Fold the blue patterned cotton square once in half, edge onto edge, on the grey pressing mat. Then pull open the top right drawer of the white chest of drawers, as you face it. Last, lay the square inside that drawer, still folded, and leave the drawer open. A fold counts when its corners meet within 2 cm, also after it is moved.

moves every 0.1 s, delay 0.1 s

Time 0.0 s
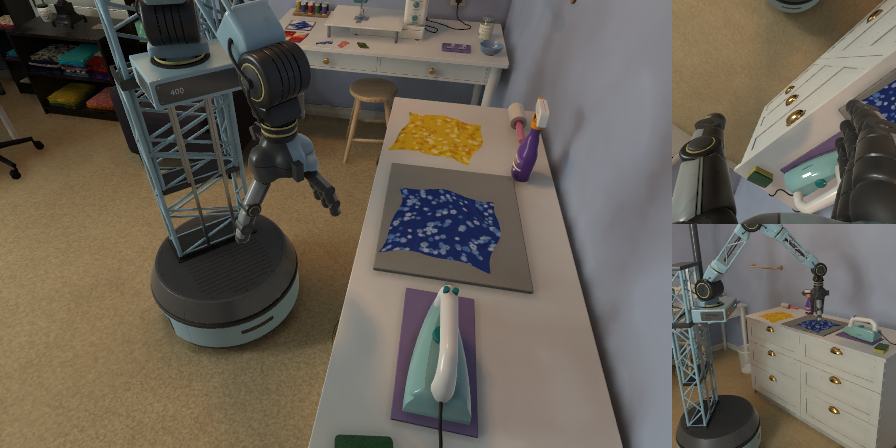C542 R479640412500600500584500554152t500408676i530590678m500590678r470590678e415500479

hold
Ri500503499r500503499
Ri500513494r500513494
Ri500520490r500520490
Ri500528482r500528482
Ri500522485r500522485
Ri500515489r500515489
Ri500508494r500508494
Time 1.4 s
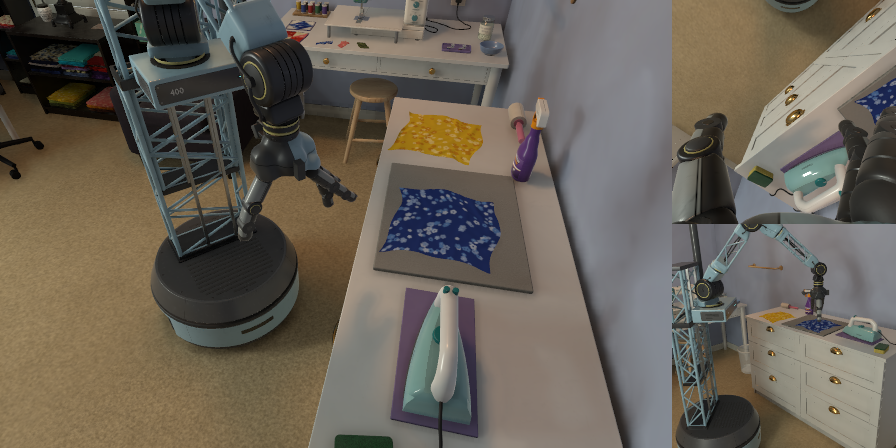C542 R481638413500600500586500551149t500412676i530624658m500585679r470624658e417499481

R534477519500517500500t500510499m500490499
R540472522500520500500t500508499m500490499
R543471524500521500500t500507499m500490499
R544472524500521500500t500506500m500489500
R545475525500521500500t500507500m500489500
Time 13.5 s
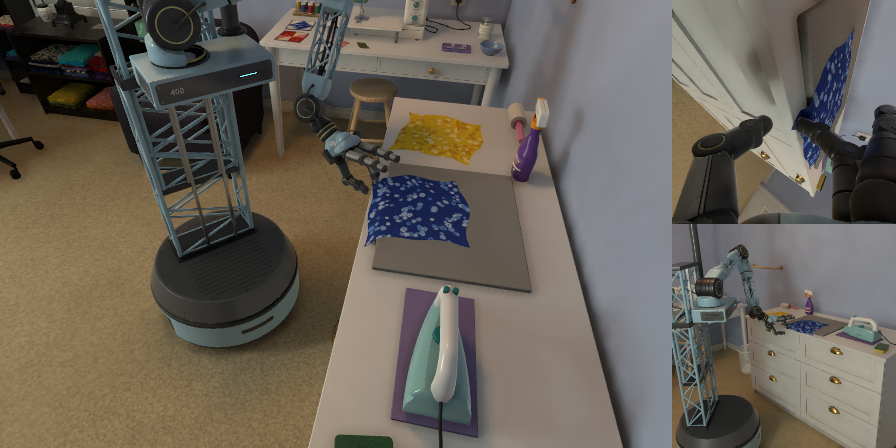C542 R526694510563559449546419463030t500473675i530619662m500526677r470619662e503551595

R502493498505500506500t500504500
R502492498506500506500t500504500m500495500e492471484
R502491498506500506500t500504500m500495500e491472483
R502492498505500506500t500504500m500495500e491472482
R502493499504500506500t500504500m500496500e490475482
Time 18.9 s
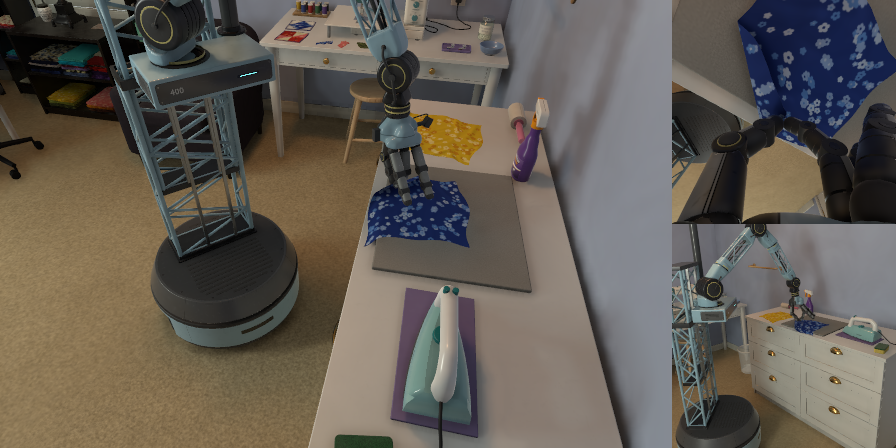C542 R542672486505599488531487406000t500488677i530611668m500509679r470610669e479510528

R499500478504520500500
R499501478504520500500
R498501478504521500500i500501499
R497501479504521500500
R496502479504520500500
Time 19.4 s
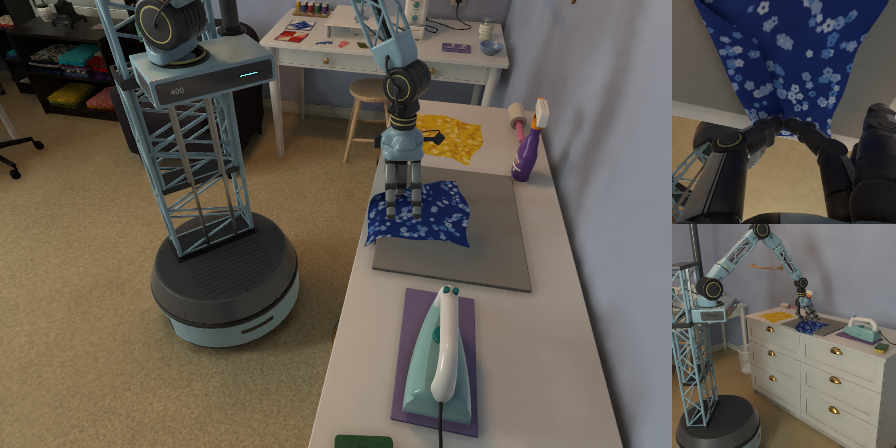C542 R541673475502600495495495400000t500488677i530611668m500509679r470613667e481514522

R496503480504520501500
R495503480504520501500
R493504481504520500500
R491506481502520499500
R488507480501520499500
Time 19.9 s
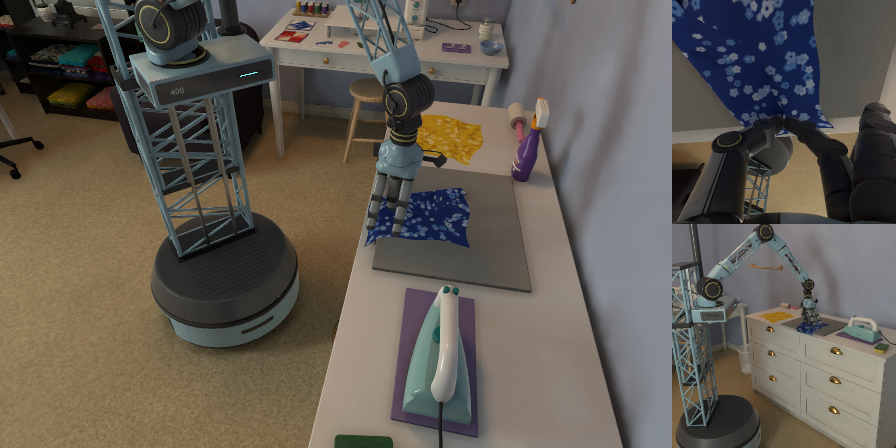C542 R538675464501600501459501409000t500488677i530610669m500509679r470613667e482518516

R487509481501520499500
R485510482501520500500
R484511483501519500500
R485510485501519499500
R486509486501518499500
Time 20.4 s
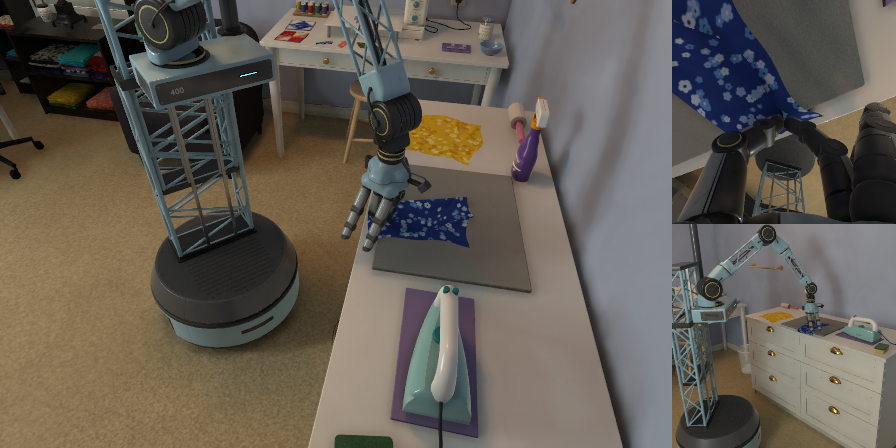C542 R531680455502600502430503428000t500488677i530610669m500509679r470613667e482522510

R487508487500515500500
R491506491500510500500
R495503496500506500500t500507497m500492497
R497501498i500505496r500502498
Ri500506496
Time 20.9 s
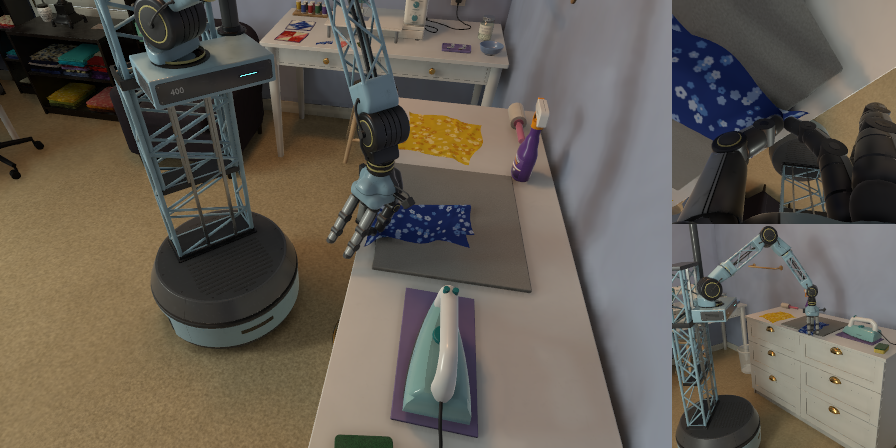C542 R527682451503600503419504441000t500488677i530610669m500509679r470613667e482523508

Rr500503498
Ri500506495r500505496
hold
hold
hold
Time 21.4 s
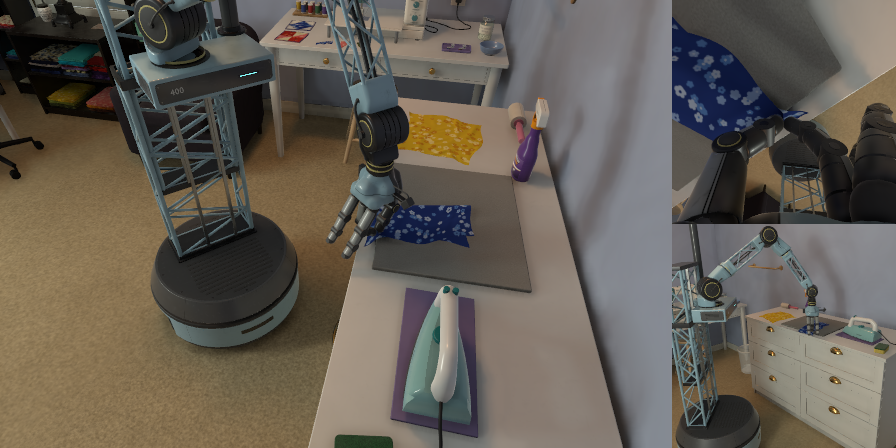C542 R527683451503600502419504441000t500488677i530611668m500509679r470612667e482523508

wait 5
R499500499
R497500498
R495500496
R493499494
R493499494
R495500496
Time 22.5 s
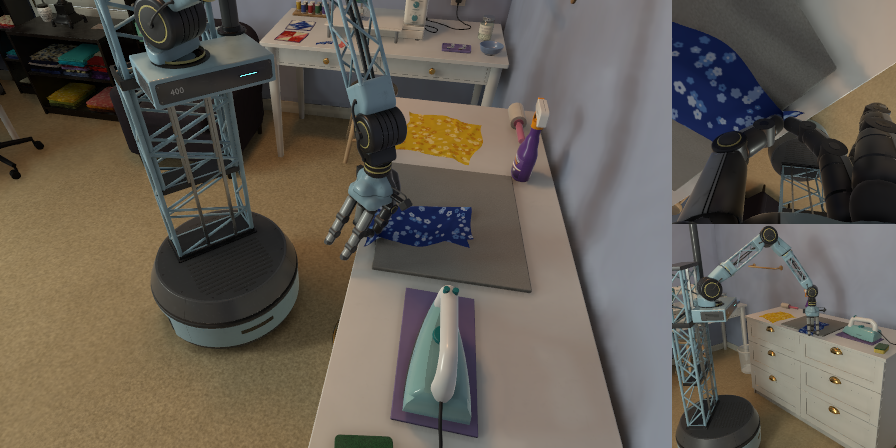C542 R525682449503600502419504441000t500488677i530610669m500509679r470612667e481523507

hold
hold
hold
hold
R498500498m500491497
R497501497t500508497i500504497m500489496r500503498
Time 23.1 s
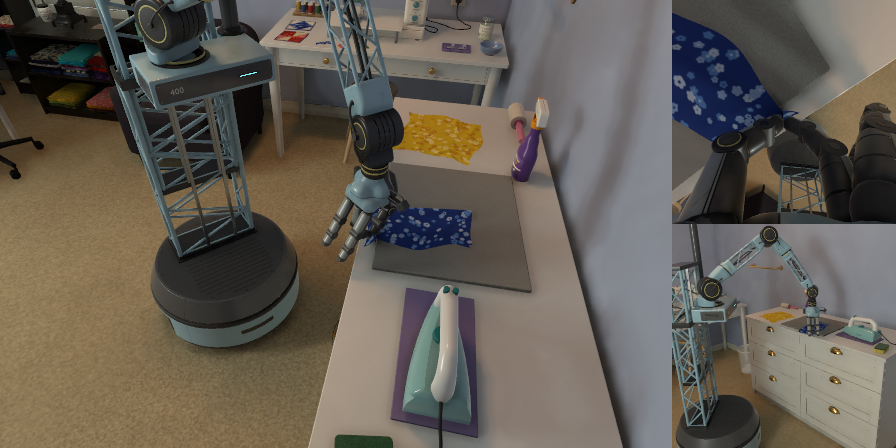C542 R524683448503600502419504441000t500488677i530610669m500509679r470612667e481523506

R497502498t500509496i500502498r500501499
R499503500i500504497
R499503500t500504497i500505496m500495497r500502498
R498501499t500495498i500514489m500505498r500508493
R497500498t500489499i500512491m500512499r500512491
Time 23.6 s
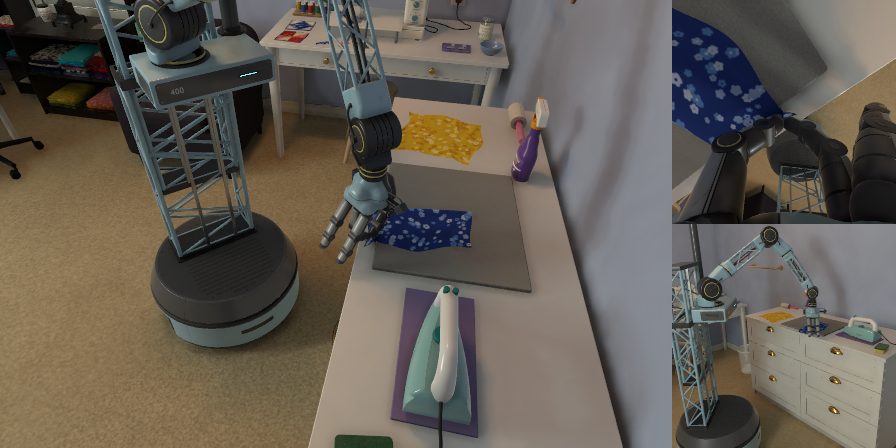C542 R523684448503600502419504441000t500487676i530611668m500510678r470615665e481524505

R497499498t500488500m500513500r500510492
R497500498t500491500
R497500498i500505495m500504500
R498500498m500501500
hold
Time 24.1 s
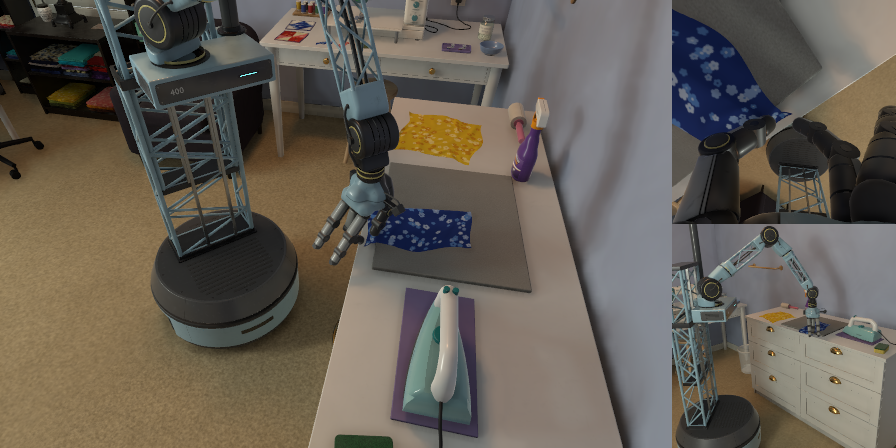C542 R521684447503600502419504441022t500476676i530623658m500522678r470625657e480523504

hold
hold
R499495500
R498490499
R496483498
R495480497
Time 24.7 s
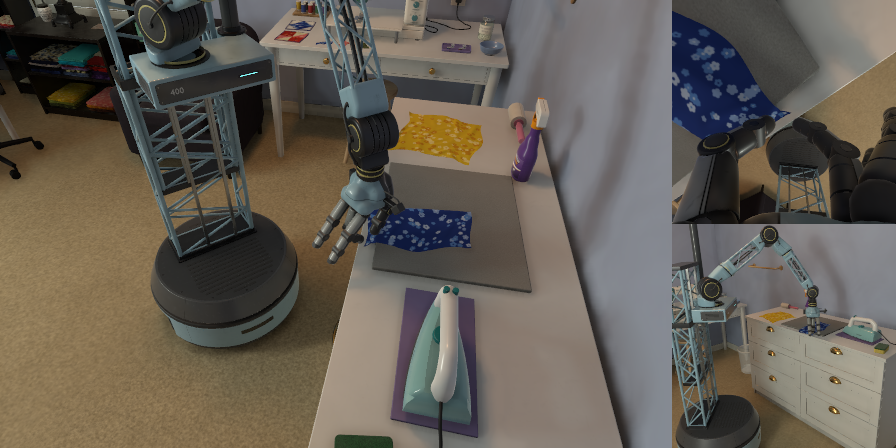C542 R521681446503600502419504441022t500476676i530625657m500522678r470625657e479521505

R496481497499495501500
R496484498497490503500
R495484498496486504500
R495481497495484504500
R494479496495484504500
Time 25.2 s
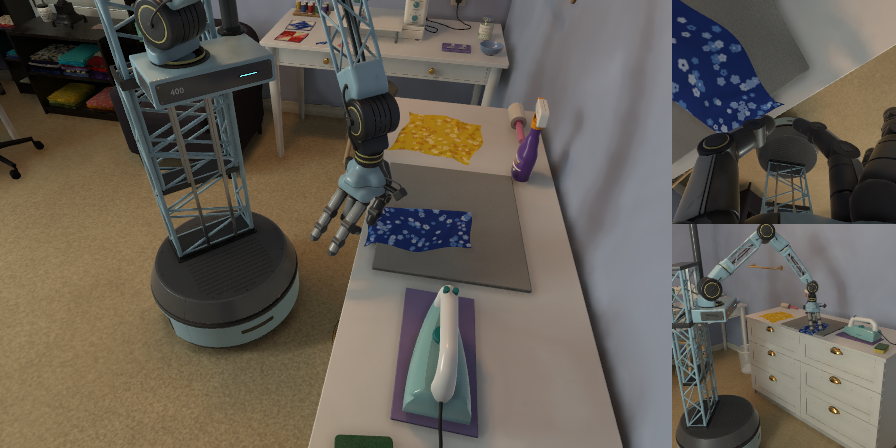C542 R519672445499600498429498430023t500476676i530625657m500522678r470625657e476515510

R494480496495484505500
R495482497495486504500
R495485498496488504500
R496489498497492503500
R498493498498495502500
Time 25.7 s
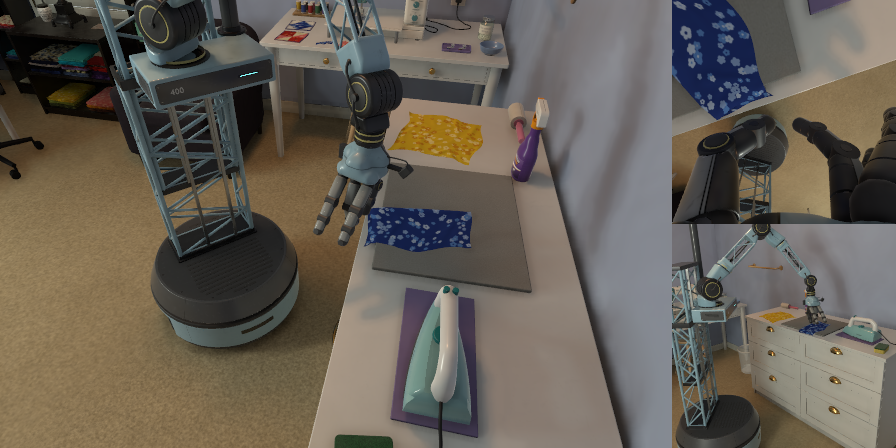C542 R516662443494599489449488415023t500476676i530625657m500522678r470625657e475510517

hold
R499499500
hold
hold
Rt500501500i500499501r500499500
Rt500512502i500493507m500498502r500486511
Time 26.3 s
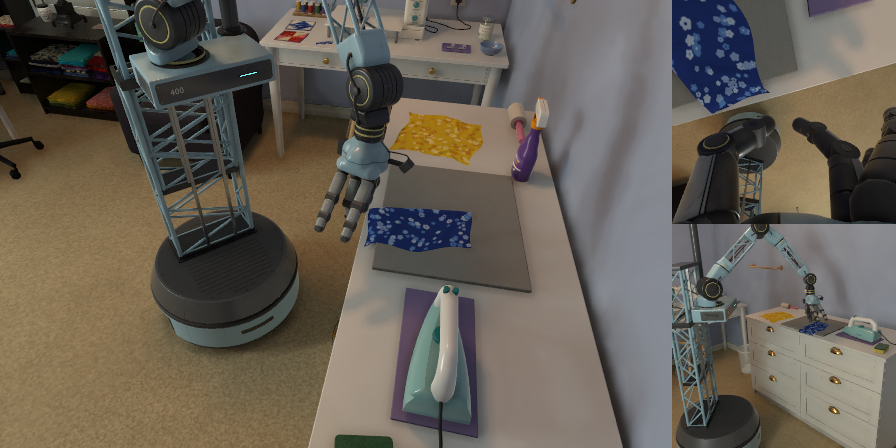C542 R515661443493599488452486414023t500476676i530625657m500522678r470625657e474509517

Rt500532500i500450529m500496507r500452528
Rt500555492i500415534m500491510r500416532
Rt500562481i500402524m500493508r500406522
Rt500547481i500431509m500491504r500432508
R500500500t500532482m500485499
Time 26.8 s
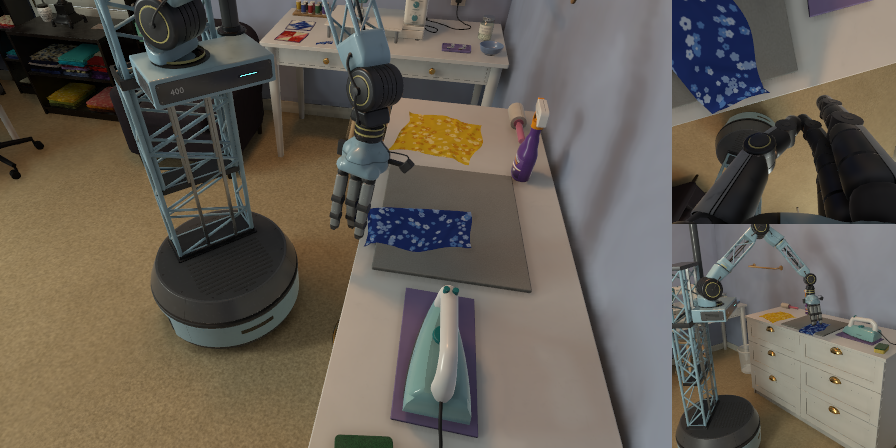C542 R515661443493599488452486414000t500520676i530530691m500535691r470530691e474509517

Rt500521486i500486498m500488499r500486499
Rt500512490i500487495m500476495r500488495
Rt500500496i500487482m500472481r500487482
Rt500487499i500492460m500474458r500491459
Rt500478501i500505450m500481450r500505450
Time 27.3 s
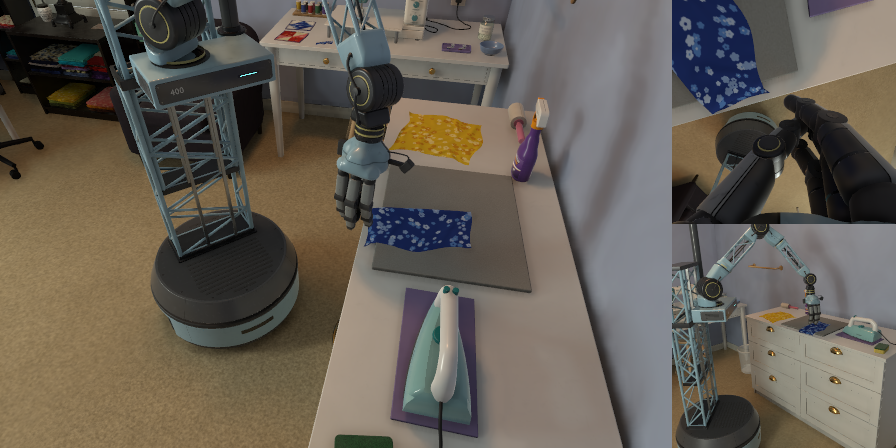C542 R515661443493599488452486414000t500522672i530502672m500535682r470502672e475509517

Rt500480502i500512461m500483456r500512461
Rt500481505m500481466
Rt500488502
Rt500493501i500502498m500499495r500502498
Rt500496501m500498495
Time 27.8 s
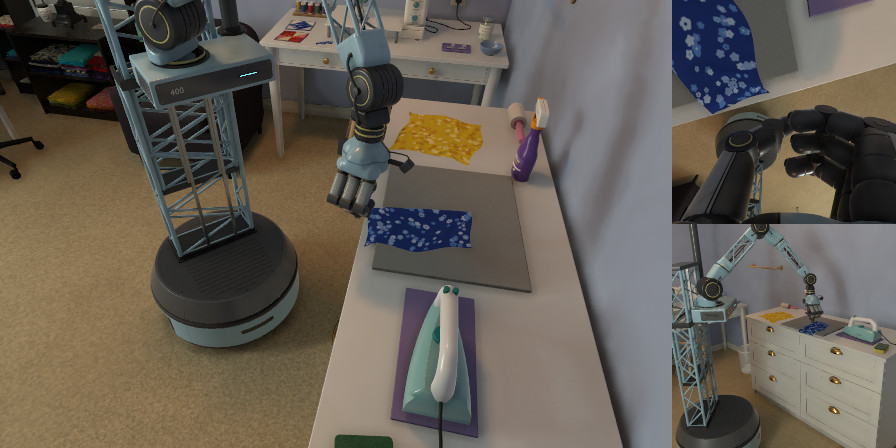C542 R515661443493599488452486414000t500501673i530514633m500518638r470514633e475509517

R499500500499498499500t500500499m500498495
R498500499498495498500t500500501
R497499497495491496500m500499498
R495499496492488495500
R495499495490485493500t500500501m500499500
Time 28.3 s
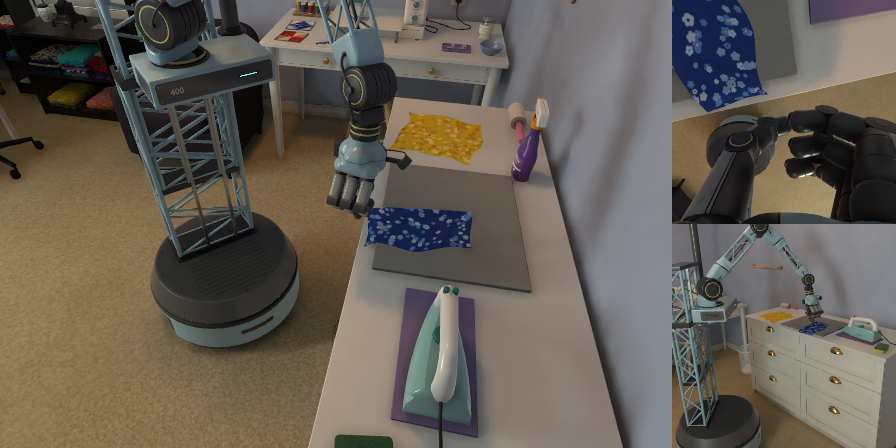C542 R514661441500598481461482410000t500499675i530514633m500516633r470514632e471506518

R494500495489482492500m500499500
R493500493489481491500t500501501m500498500
R493501493489481491500
R494500493489481491500
R494500494489481492500
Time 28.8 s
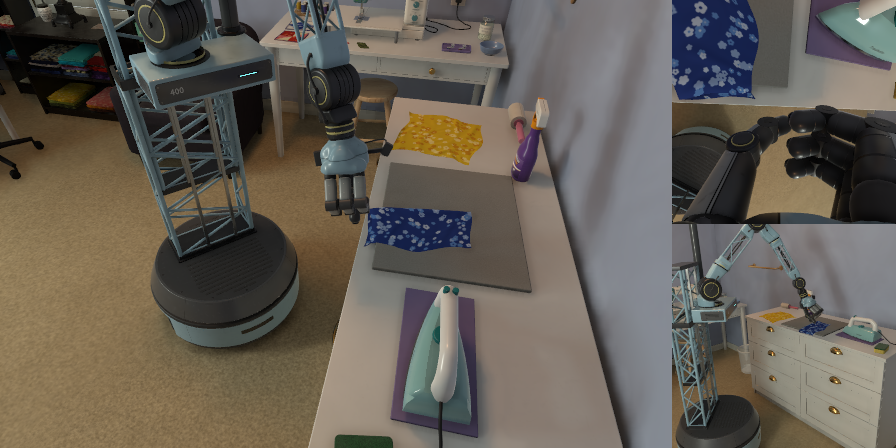C542 R512661438522591466489468406000t500499676i530514633m500514632r470514632e459500510

R493499493488481491500
R493500493488481491500e468500466
R493501493489481491500e469504465
R494501493490481491500e471507465
R494501492489481491500
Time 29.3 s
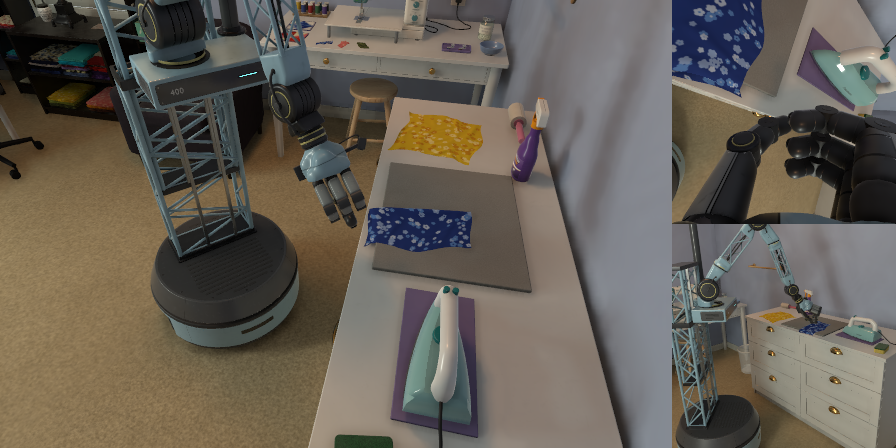C542 R509661434547578460513449415000t500500676i530514633m500514632r470514632e444500494

R493501492489480491500
R493501492489480491500
R492502492489481491500
R493502491489481491500
R493503491489481491500
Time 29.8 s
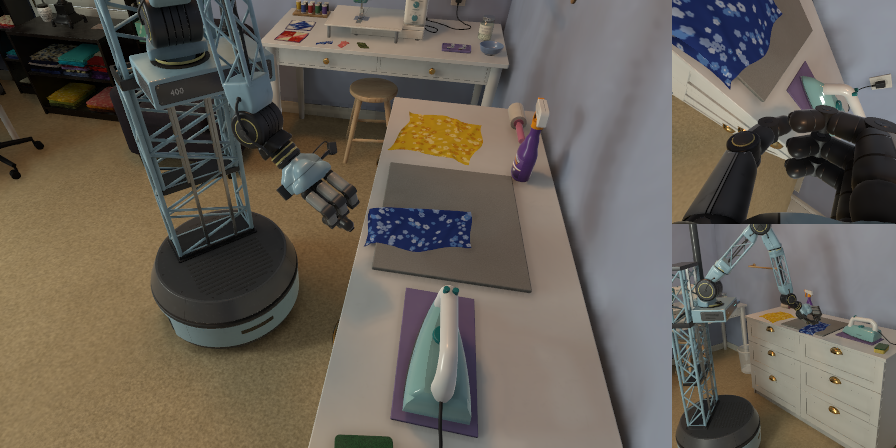C542 R507661431568564465529432433000t500500676i530514633m500514632r470514632e436505482

R492504490489480491500
R492505491490480491500
R492505491489481491500
R492505491489481491500
R492506490489481491500
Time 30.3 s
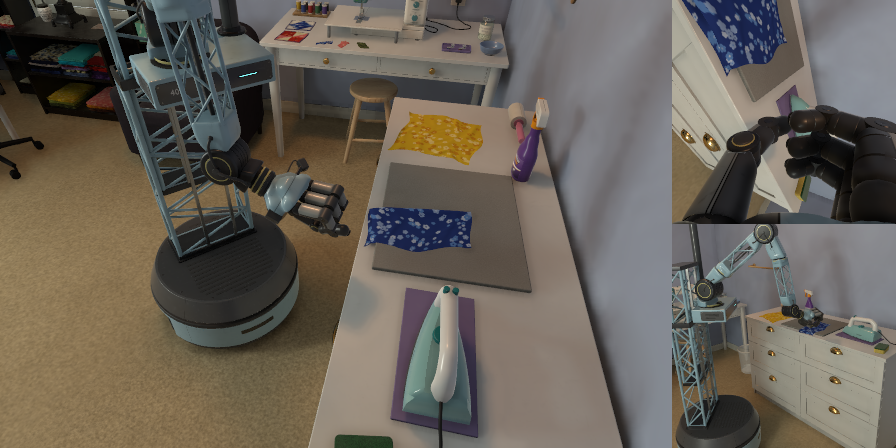C542 R503662426588545482536415463000t500500676i530514633m500514632r470514632e425519463

R492506489489481492500
R492507490489481492500
R492506490489480492500
R492508490489481491500
R491509489489483491500
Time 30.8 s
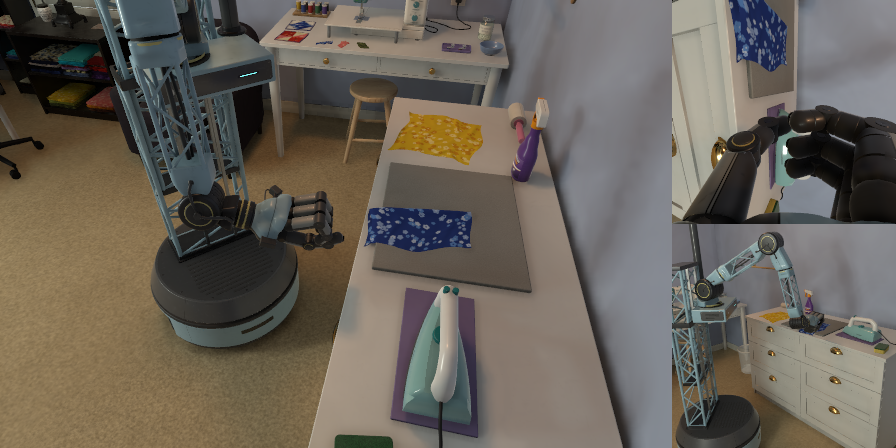C542 R500665422595530507531405493000t500500676i530514633m500514632r470514632e420534451

R487514488492491488500
R482520484495500484500
R478527483498506482500e478561471
R477531482499509481500e479565474
R478533484500510482500
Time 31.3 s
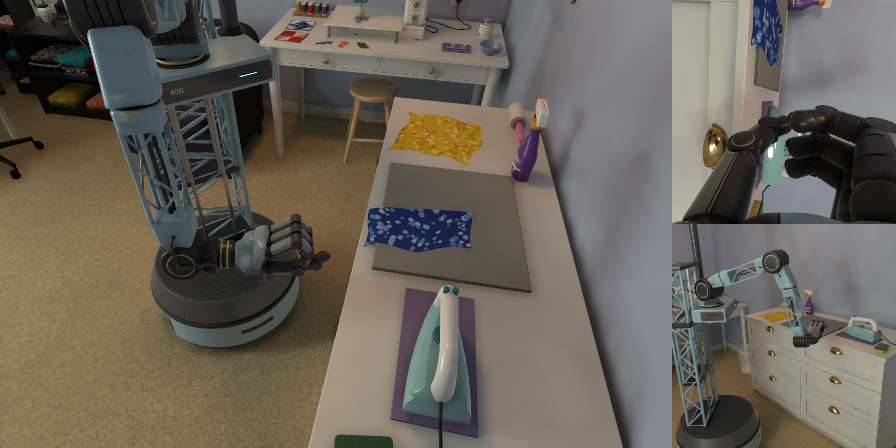C542 R491675414600505507505400503000t500500676i530514633m500514632r470514633e411560438

R477535484500510483500
R477535484500510483500
R479535486500509484500
R479534487500509484500
R479533486500509485500
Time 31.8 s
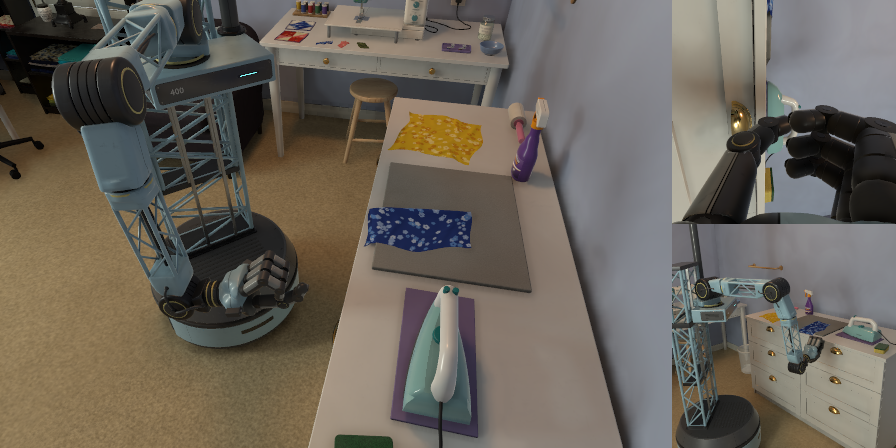C542 R481691407598479493479402504000t500500676i530514633m500514632r470514633e399589432

R479533487500509485500
R484526490500507488500e482556506
R489518494500505492500e483539506
R495508496500503496500e488519504
Re493506502
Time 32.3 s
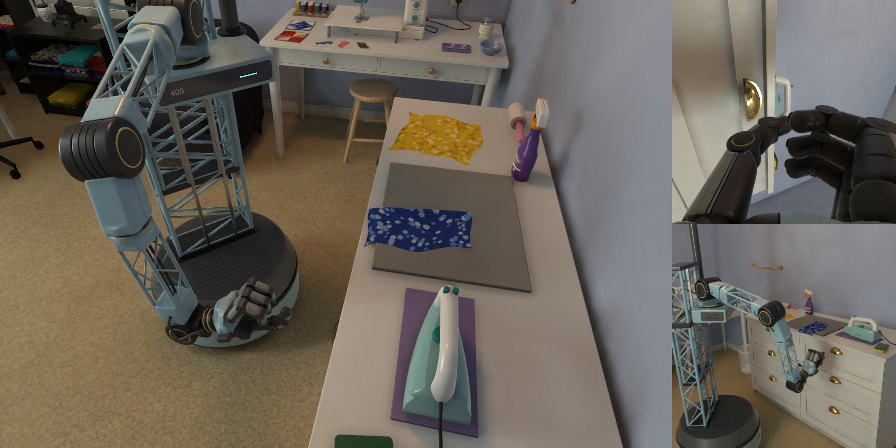C542 R472704401589459482460409508000t500500676i530514633m500514632r470514632e388620434

hold
hold
hold
R500504500e500502500
R500511501e500510500
R500520501e500519500
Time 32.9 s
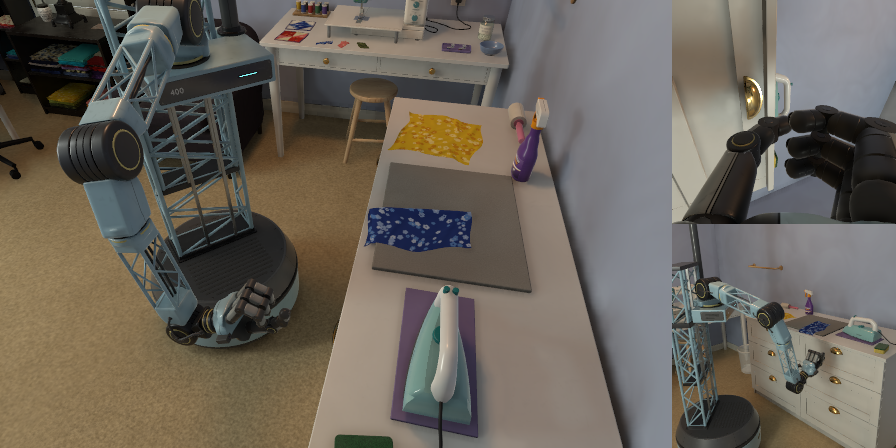C542 R472704401589459482460409508000t500500676i530514633m500514632r470514632e387621434

R500524500e501524500
R500525500e500525500
R501521500e500520499
R500513500e498513500
Re499503500
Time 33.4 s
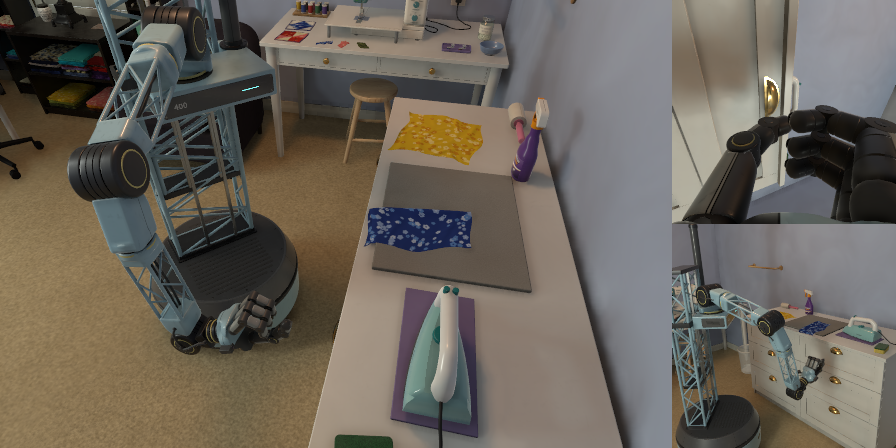C542 R472717401589459482460409508000t500500676i530514633m500514632r470514632e387633434

hold
hold
R504501499
R509500497
R518500495
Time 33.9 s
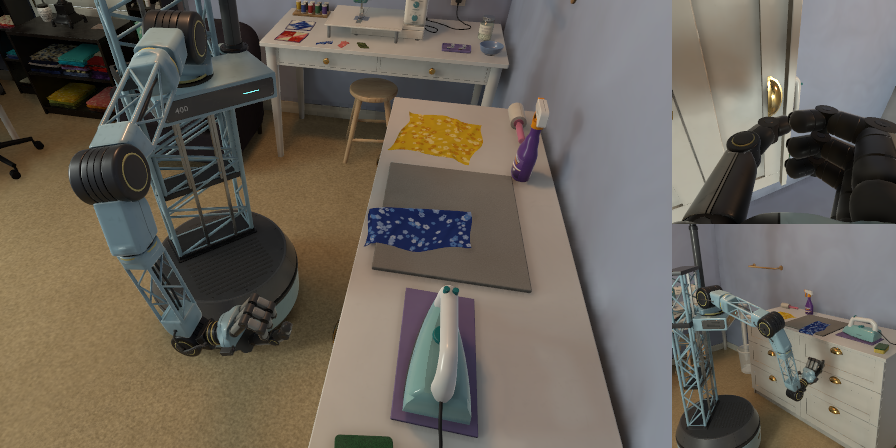C542 R472717401589459482460409508000t500500676i530514633m500514632r470514632e387634434

R526500493
R533500491
R536499489
R534499490500501501500
R529499492
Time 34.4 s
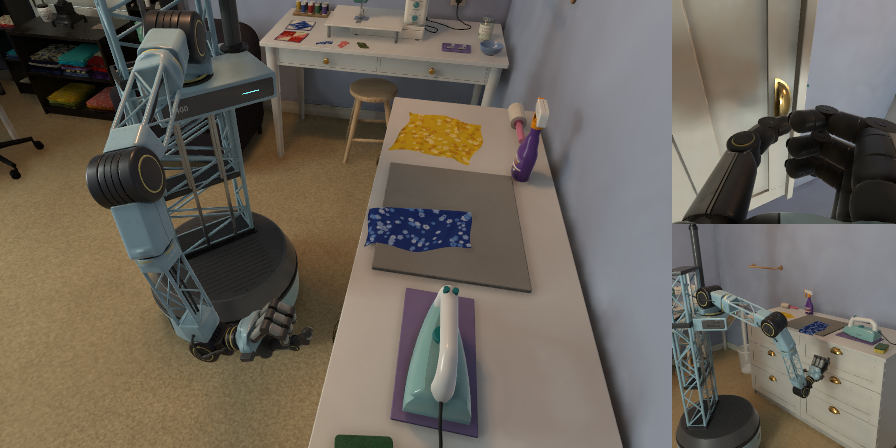C542 R488717397589459482460409508000t500500676i530514633m500514632r470514632e398636435

R525499493
R522499494
R517499497
R511499498
R506499498
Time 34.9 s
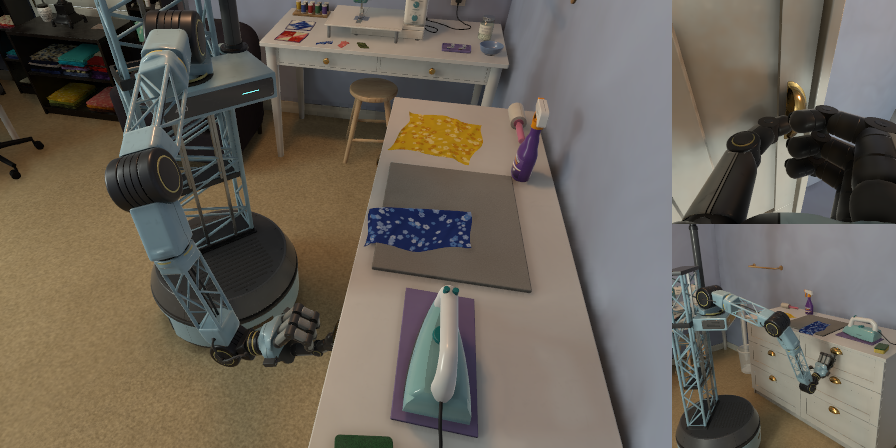C542 R500716394589459482460409508000t500500676i530514633m500514632r470514632e404637436

hold
hold
hold
R501500500
R502500500
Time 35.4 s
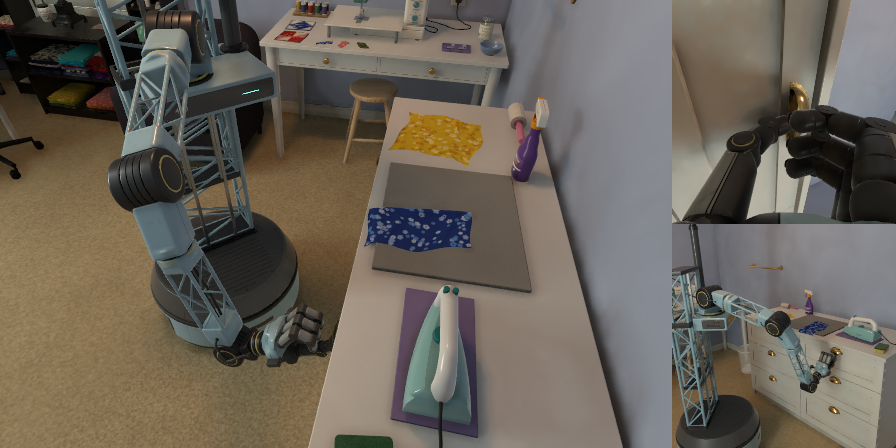C542 R501716393590460481460409508000t500500676i530514633m500514632r470514632e404637436

R504500500
R505500499
R506499499
R505499499
R505499499
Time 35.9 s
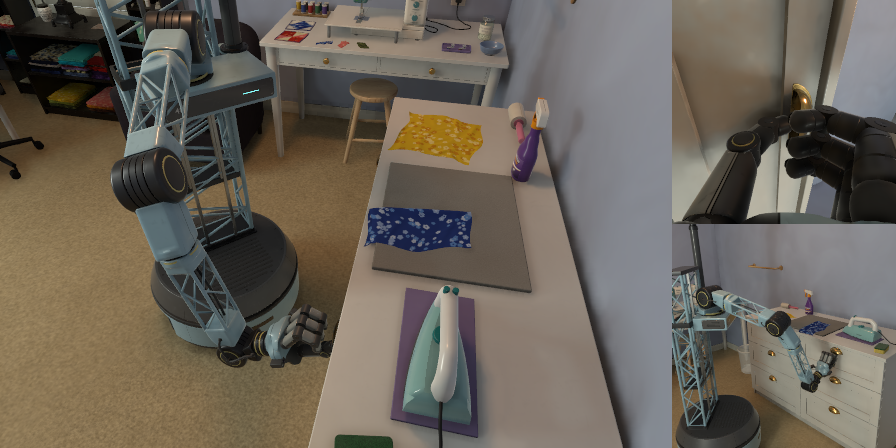C542 R503716393590460481460409508000t500501676i530514633m500514632r470514632e406638436

R506499498
R499499500
hold
Rt500497502
Rt500499501
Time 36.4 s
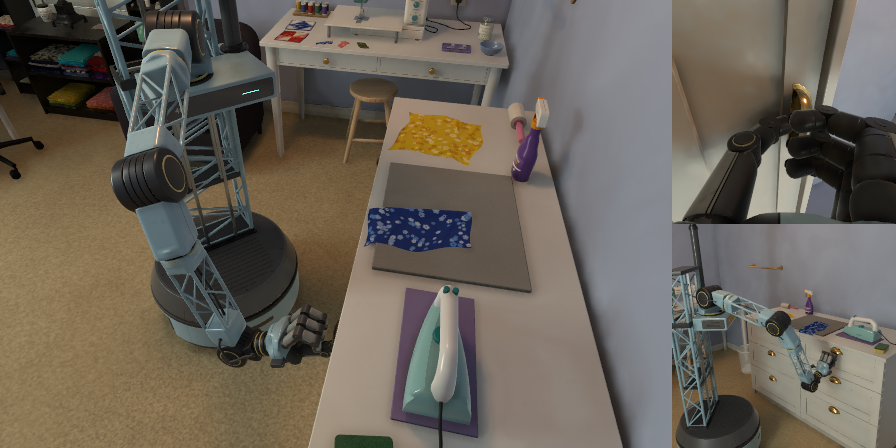C542 R503716393590460481460409508000t500501676i530514633m500514632r470514632e405638436

hold
Rt500498501
R501499500
R500496500
R500493500
R501489500t500498500
R501489500
